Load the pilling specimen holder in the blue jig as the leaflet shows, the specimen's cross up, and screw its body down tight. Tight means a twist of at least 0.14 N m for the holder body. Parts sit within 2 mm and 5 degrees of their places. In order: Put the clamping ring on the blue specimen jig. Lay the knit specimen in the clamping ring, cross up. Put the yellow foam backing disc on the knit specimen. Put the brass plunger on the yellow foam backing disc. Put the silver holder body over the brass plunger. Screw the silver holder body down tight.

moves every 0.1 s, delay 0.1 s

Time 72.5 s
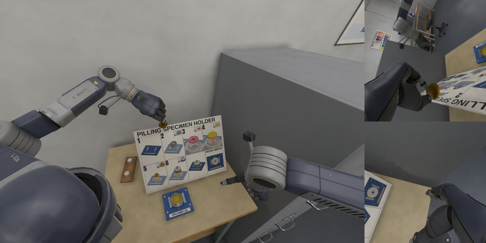C539 R550617307460589524592539508096t515488623i521606624m504606625r487607622l472604602e613554257 L482584353547583530429515569002t515465624i516441625m507455563r490457556l478458551e397560301

L517521450501503502500
L515527453501503503500
L514533457501503504500
L512538460502502504500
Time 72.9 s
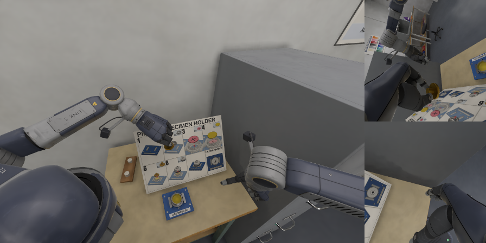C539 R550617307460589524592539508096t515488623i521606624m504606625r487607622l472604602e613554257 L488594332545584530432511573002t515465624i516441625m507455563r490457556l478458551e392563292

L511542465502502504500
L509546469502502505500
L507549474501502505500
L505550478501502504500
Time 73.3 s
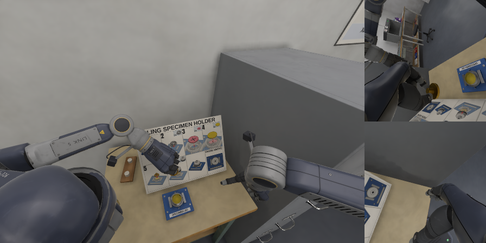C539 R550617307460589524592539508096t515488623i521606624m504606625r487607622l472604602e613554257 L493614318540586531434504575002t515465624i516441625m507455563r490457556l478458551e390567288

L504552482501502503500i501509497
L503553486501502502500
L502548490501502502500e505522505
L501541493e505522503
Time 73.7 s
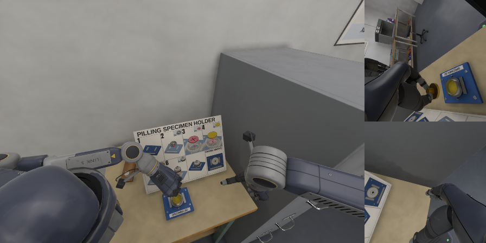C539 R550617307460589524592539508096t515488623i521606624m504606625r487607622l472604602e613554257 L494637312537587531436500577002t515465624i516441625m507455563r490457556l478458551e391573290

L500528495500501501500
L500512497
hold
L500499499
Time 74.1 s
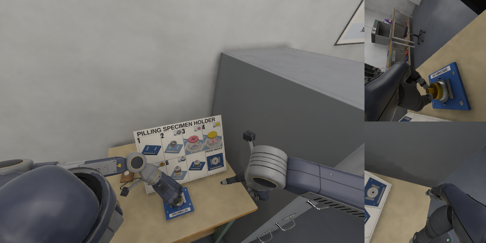C539 R550617307460589524592539508096t515488623i521606624m504606625r487607622l472604602e613554257 L495647310537588531437500577002t515465624i516441625m507455563r490457556l478458551e393580290

hold
hold
L500505500500501498500
L500510500501501496500
L500511499
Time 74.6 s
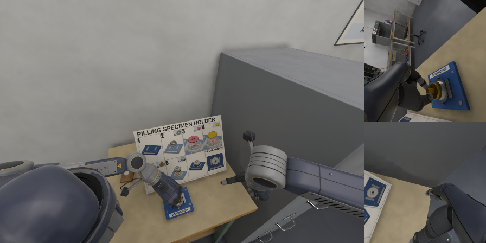C539 R550617307460589524592539508096t515488623i521606624m504606625r487607622l472604602e613554257 L494648311539587530437501578002t515465624i516441625m507455563r490457556l478458551e393581290

L500510499
hold
L499503499
hold
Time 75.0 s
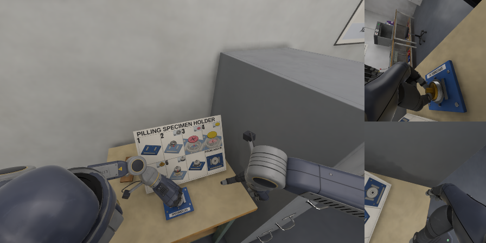C539 R550617307460588524592539508096t515488623i521606624m504606625r487607622l472604602e612554257 L495651311540586531437501578001t514464624i516440626m507455563r490457556l478458551e393584289

hold
hold
hold
Lt503494499
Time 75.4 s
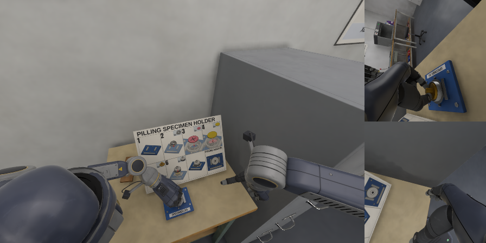C539 R550617307460588524592539508096t515488623i521606624m504606625r487607622l472604602e613554257 L495652311540586531437501578001t514464624i516440626m507455563r490457556l478458551e393584289

hold
hold
hold
hold
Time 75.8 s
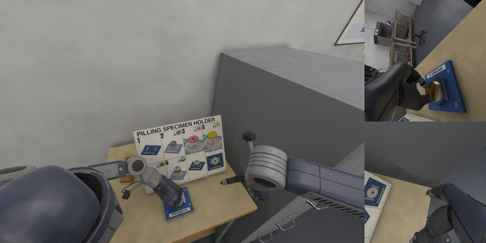C539 R550617307460588524592539508096t515488623i521606624m504606625r487607622l472604602e613554257 L495652311540586531437501578001t514464624i516440626m507455563r490457556l478458551e393584289

Lt502497499i501505498
Lt500500499i500501500
Lt500502500i500499500
Lt500503500i500498500
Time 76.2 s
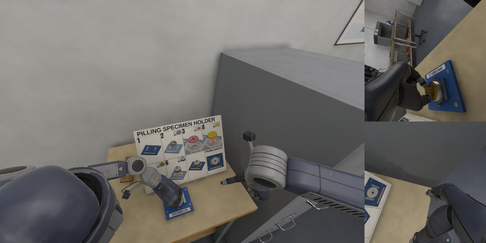C539 R550617307460589524592539508096t515488623i521606624m504606625r487607622l472604602e613554257 L495652311540586531437501578003t513464624i515439626m507455563r490457556l478458551e393584289

Lt500504500i499497499
Lt501506500i500495499m500500502r500501502l500501501
L500499499i500497500m500503504r500504504l501502505
Lm500501507r500501505l500501503
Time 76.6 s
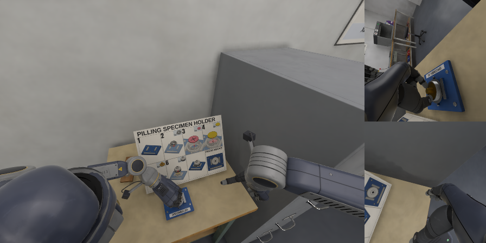C539 R550617307460589524592539508096t515488623i521606624m504606625r487607622l472604602e613554257 L495652311540586531437501578010t514470624i515435625m507455564r490457557l478458551e393584288

Lm500500504r500503505l501502505
L500499499m500500503r500500506l501501504
Lm500500502
hold
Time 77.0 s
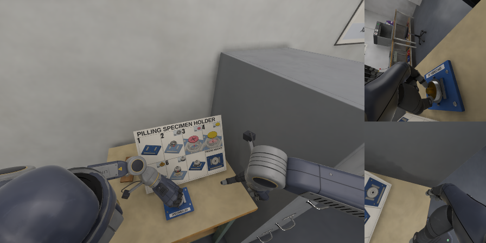C539 R550617307460589524592539508096t515488623i521606624m504606625r487607622l472604602e613554257 L495652311540586531437501578011t514472624i515434625m507457569r490460564l479461557e393584288

Lm500500502l500500502
Lm500500502r500500501
Lm499500502
R500499494501499501500 L500494499t501507500i500494500m499500502
R500498486502498504500 L499484499500501500500m500500502
R499499481503498506500 L492484496499505501500m500499502
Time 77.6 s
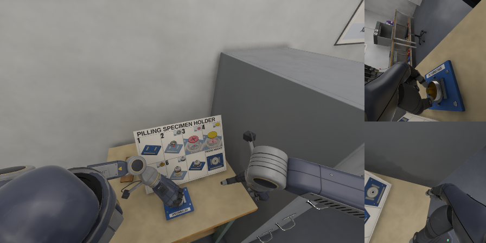C539 R550617307460588524591539509096t515488623i521606624m504606625r487607622l472604602e613554256 L495651311540586531437501578013t515473624i515433625m506457572r490460566l479461560e393583288

R499501479504498506500 L482495492498510503500
R498502484503498505500 L472504489497514505500
R499501492 L465506488497516506500e496490495
L459504489496516506500
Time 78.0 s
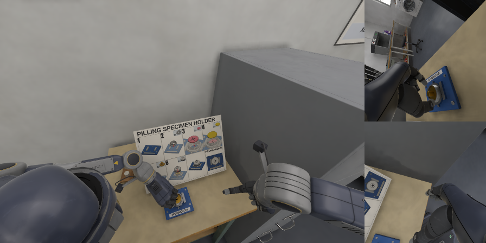C539 R549617300452583527588546514096t515488623i521606624m504606625r487607622l472604602e618558249 L487648308540589523448501586021t515478624i515428625m506456574r490460566l479461560e391578288

L454499492494515505500
L454490498491512504500
L457478506488507501500
L463469512486503499500
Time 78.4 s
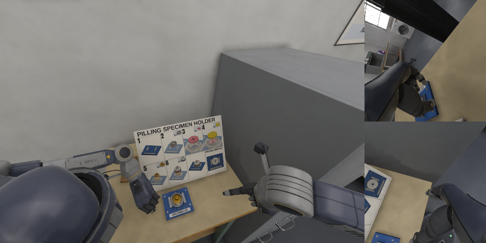C539 R549618299451583527587547514096t515488623i521606624m504606625r487607622l472604602e619558248 L468648305537593507468506594021t515478624i515428625m506456574r490460566l479461560e389572284

L469464516485499497500
L474466516486498497500
L478474511489500499500e505483514
L485484506493501500500e505482514
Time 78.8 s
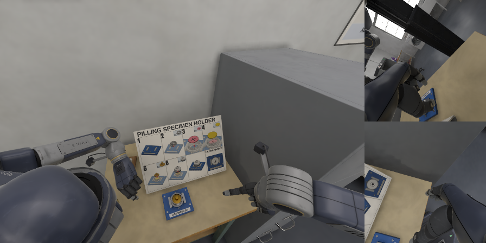C539 R549618299451583527587547514096t515488623i521606624m504606625r487607622l472604602e619558248 L454633310541590487469527591021t515478624i515428625m506456574r490460566l479461560e389564285

L493493502497501500500
hold
hold
hold
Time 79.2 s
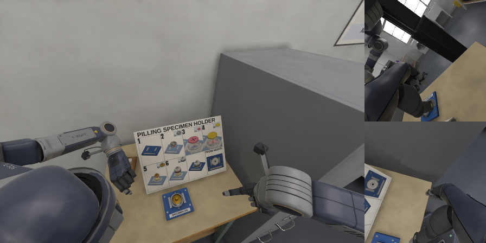C539 R549618299451583527587547514096t515488623i521606624m504606625r487607622l472604602e619558248 L450630312541589481471533590021t515478624i515428625m506456574r490460566l479461560e390560288

hold
hold
L500500498
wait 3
R500498499 L501498499
R500493499e500492500 L501493499e501494501
R500486498e500485500 L500486499e501487501
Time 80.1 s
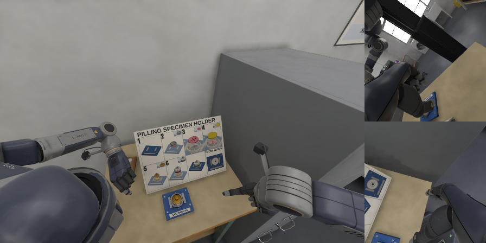C539 R549618299451583527587547514096t515488623i521606624m504606625r487607622l472604602e619558248 L450630312541589481470533590021t515478624i515428625m506456574r490460566l479461560e390560288

R500480498e500481500 L500480498e500481501
R501475498e500477499 L500475498e500477501
R501474498e500477499 L501474498e500477501
R500475499e500478500 L501475499e500478501
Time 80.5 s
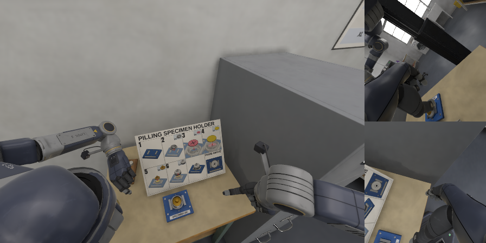C539 R549617299451583527587547514096t515488623i521606624m504606625r487607622l472604602e619557248 L450629311541589481470533590021t515478624i515428625m506456574r490460566l479461560e390559288

R500477499e500478500 L500476499e500478501
R500479499e500478500 L500478499e500478501
R500478499e500478500 L500478499e500479501
R500479498e500479500 L501479499e500480501
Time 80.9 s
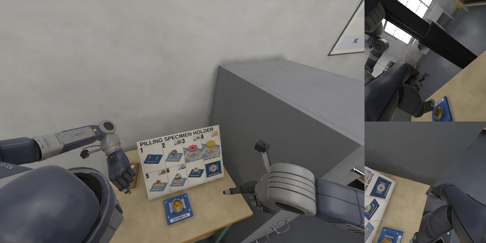C539 R549616299451583527587547514096t515488623i521606624m504606625r487607622l472604602e619557248 L450628311541589481470533590021t515478624i515428625m506456574r490460566l479461560e390559288

R501479498e500480499 L501479498e500480501
R501481498e500482499 L501481498e500481501
R501482499e500483500 L500482498e500483501
R500481499e500481500 L500481499e500481502
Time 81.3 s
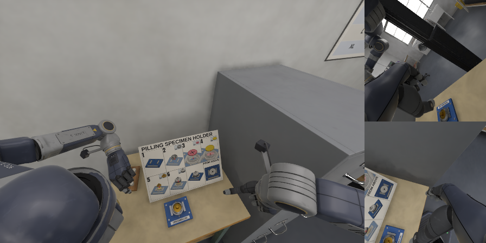C539 R549615299451583527587547514096t515488623i521606624m504606625r487607622l472604602e619556248 L450628311541589481470533590021t515478624i515428625m506456574r490460566l479461560e390558288

R500483498e500482500 L500483499e500483502
R500489498e500486500 L501488499e500486503
hold
hold
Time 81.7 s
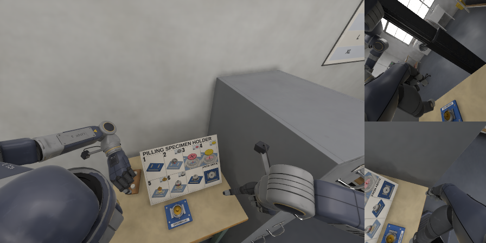C539 R549617299451583527587547514096t515488623i521606624m504606625r487607622l472604602e619557248 L450629312541589481470533590021t515478624i515428625m506456574r490460566l479461560e390560288

R501499499 L500499498
hold
hold
B500499498
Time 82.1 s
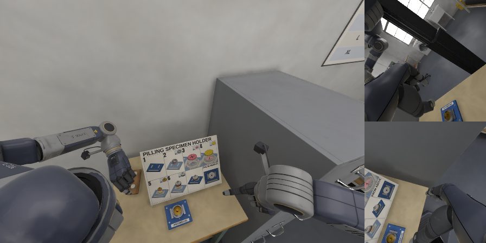C539 R549617299451583527587547514096t515488623i521606624m504606625r487607622l472604602e619557248 L450629311541589481470533590021t515478624i515428625m506456574r490460566l479461560e390559288

B501496488
B502491470
B502487454
B502485447
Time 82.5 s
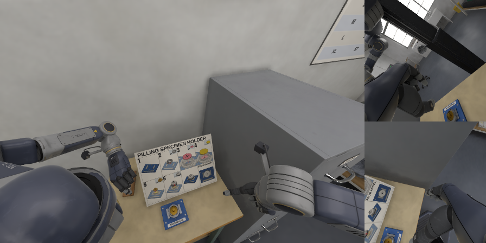C539 R550617299452583526588546514096t515488623i521606624m504606625r487607622l472604602e619557250 L451630311541589481470533590021t515478624i515428625m506456574r490460566l479461560e390559286

B502485450
B502488462
B501494479
B502498488
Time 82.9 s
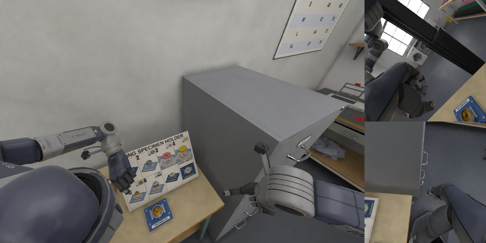C538 R549617299451583527587547514096t515488623i521606624m504606625r487607622l472604602e616557249 L449629311540589481470533590021t515478624i515428625m506456574r490460566l479461560e387559288

B505499479
B509497461
B512495447
B514494441
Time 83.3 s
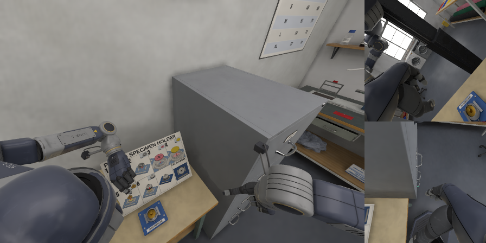C539 R550617299452583527588546514096t515488623i521606624m504606625r487607622l472604602e620557250 L451630312541589481471533590021t515478624i515428625m506456574r490460566l479461560e391559286

B514494442
B511495451
B507497467
B503499486
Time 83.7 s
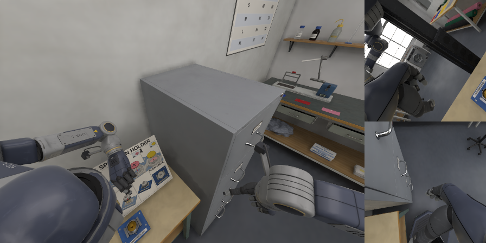C539 R549618299451583526587547514096t515488623i521606624m504606625r487607622l472604602e616557248 L449629311540589480470533590021t515478624i515428625m506456574r490460566l479461560e387559286

hold
hold
hold
hold
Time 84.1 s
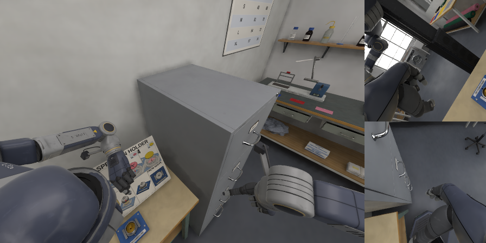C539 R549617299451583527587546514096t515488623i521606624m504606625r487607622l472604602e620557248 L450629311541589481470533590021t515478624i515428625m506456574r490460566l479461560e391559288

hold
hold
hold
hold
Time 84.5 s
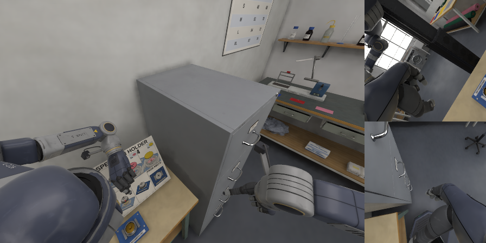C539 R549617299451583527587547514096t515488623i521606624m504606625r487607622l472604602e618557248 L450629311541589481470533590021t515478624i515428625m506456574r490460566l479461560e390559288

hold
L497502505501496501500
L494504513501491501500
L491503520501486501500
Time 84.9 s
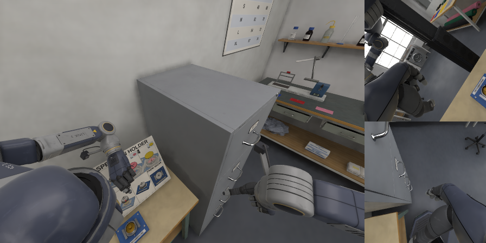C539 R549617299451583527587547514096t515488623i521606624m504606625r487607622l472604602e619557248 L449630313541590483466532589021t515478624i515428625m506456574r490460566l479461560e390559288

L490499525501484502500
L491494528501483502500
L493490530500482502500
L493488531500482502500
